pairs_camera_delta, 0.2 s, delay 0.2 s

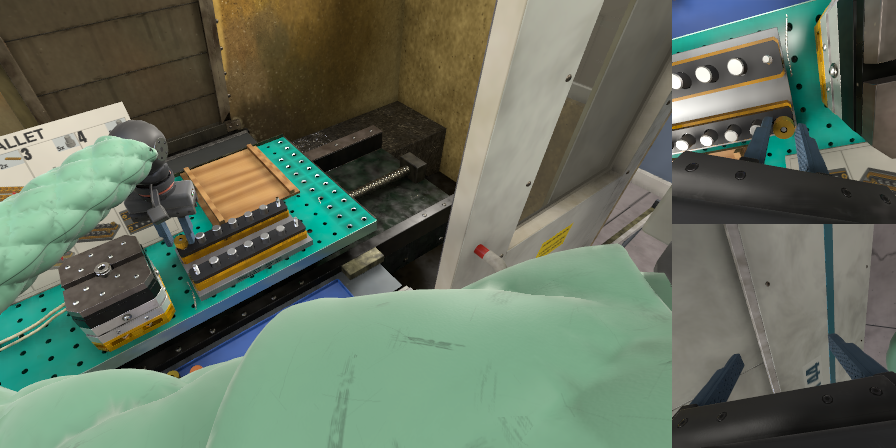R 547 308 862, -44 -4 90, 40 89 23, 110. L -308 28 780, 5 72 69, -99 13 -7, 31. Base. Camera 1568, -4 -72 -70

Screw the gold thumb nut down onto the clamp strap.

R: position x=+0 y=+0 z=+0 rotation rx=-0.1 ry=-0.1 rz=+0.1 | L: position x=+0 y=+1 z=+0 rotation rx=-1.5 ry=-29.4 rz=-28.2 | base forward=+0 left=+0 turn_left=+0.0
